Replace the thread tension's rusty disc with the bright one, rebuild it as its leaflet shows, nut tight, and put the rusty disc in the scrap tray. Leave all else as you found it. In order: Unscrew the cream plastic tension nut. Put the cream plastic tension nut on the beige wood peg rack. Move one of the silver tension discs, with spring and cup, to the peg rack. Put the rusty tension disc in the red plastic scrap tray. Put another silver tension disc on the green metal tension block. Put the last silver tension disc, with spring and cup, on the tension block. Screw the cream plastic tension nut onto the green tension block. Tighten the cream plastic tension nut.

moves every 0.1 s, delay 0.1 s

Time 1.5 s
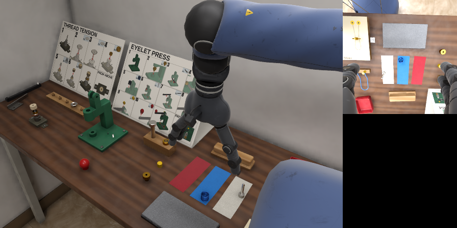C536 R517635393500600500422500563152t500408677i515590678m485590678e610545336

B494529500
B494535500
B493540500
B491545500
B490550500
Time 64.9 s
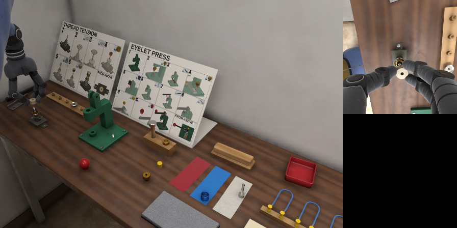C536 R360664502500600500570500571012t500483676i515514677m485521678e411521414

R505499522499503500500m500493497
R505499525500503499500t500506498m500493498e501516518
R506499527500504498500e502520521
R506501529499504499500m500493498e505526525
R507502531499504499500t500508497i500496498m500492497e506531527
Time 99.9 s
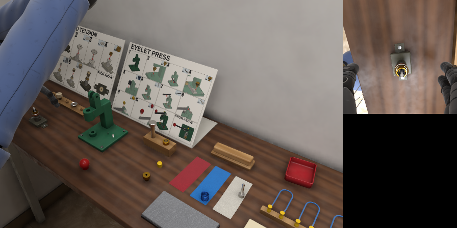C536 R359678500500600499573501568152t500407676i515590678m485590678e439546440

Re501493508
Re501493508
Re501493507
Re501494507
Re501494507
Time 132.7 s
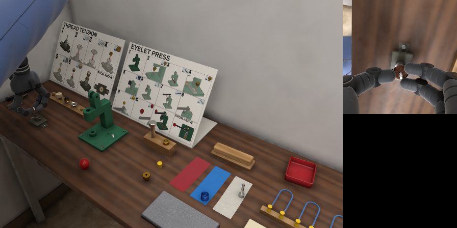C536 R360679500500600499551501586011t500481658i515517660m485512660e436533448

R500496500
R500495499
R500494499
R500493499
R499493499
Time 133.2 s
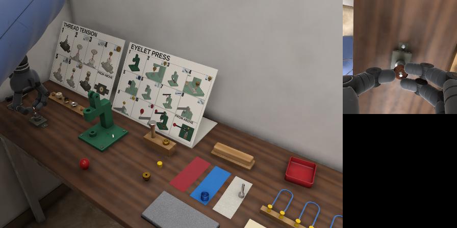C536 R360677500500600499551501586011t500481659i515517660m485512660e436532447

R499493499
R499493500
R499493500
R499493499
R500493499
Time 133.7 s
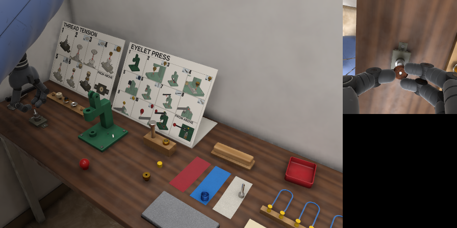C536 R360674500500600499551500586011t500481659i515517660m485512660e436530447

R500494499
R499494500
R499494500
hold
hold
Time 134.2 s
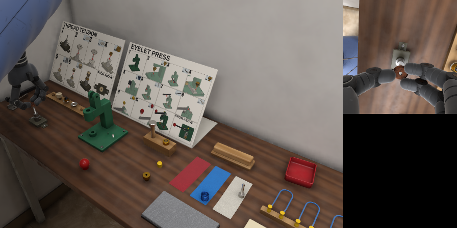C536 R360671500500600499551501586011t500481659i515517660m485512660e437528446

hold
R500489498501502500500
R501479495501503500500
R503472493501504500500
R503472491501505501500
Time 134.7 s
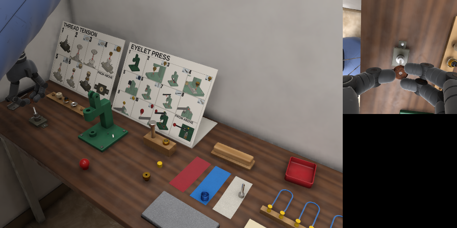C536 R361665499500600500554500584011t500481659i515517660m485512660e438525444

R506472490501505500500t500502499i500498499m500499500
R509471490501505500500
R511471488501505500500
R514471487501506500500
R517472485501506500500
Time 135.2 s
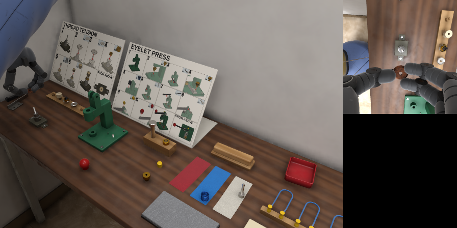C536 R365650494499600503562498579011t500481659i515517660m485512660e445516435

R521473483501506500500
R524475481501507501500
R527477479501507501500
R531479478501507500500e529487469
R533482477501507500500
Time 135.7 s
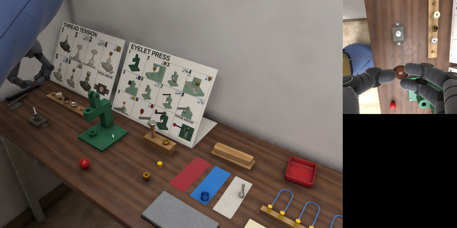C536 R379637484499600507571496570011t500481659i515517660m485512660e459507421

R535484477501508500500
R537486478501508500500
R540488477502508500500e533495462
R542491476502508500500
R543493475501509500500
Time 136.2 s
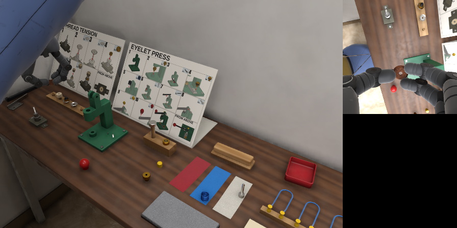C536 R399630472499599511581494559011t500481659i515517660m485512660e477503402

R543494476501509500500e531502458
R545494477502509500500
R547495477502509499500
R548497476501509499500e530507452
R548497478501509500500
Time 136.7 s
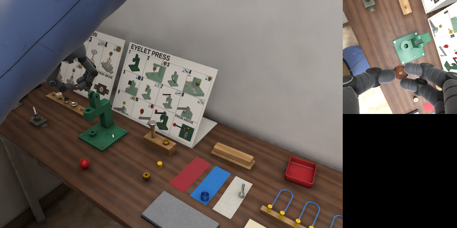C536 R424628459501599514589493545011t500481659i515516660m485512660e495504377

R549499479502509500500
R550501480502510500500e526514451
R551502481502510499500
R552501482502510499500
R552502481502510499500e520519451
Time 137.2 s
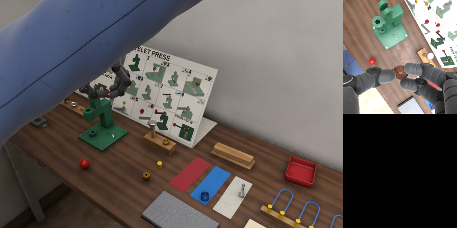C536 R452628448502598518596492528011t500481659i515516660m485512660e509510351

R552502482502510500500
R552503483502510500500e515521454
R553505485502510499500
R553507486503509499500e512522460
R554508487503509499500
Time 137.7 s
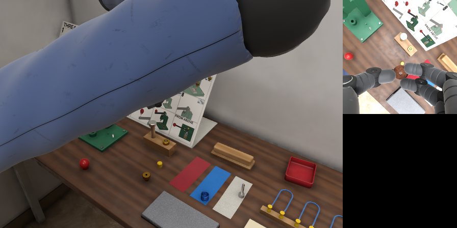C536 R481631439505598522599493510011t500481659i515516660m485512660e518521326

R554507488502510499500
R553507489502510499500e506522470
R554507489502510499500
R553507488502510499500
R552508489503509500500e504520475
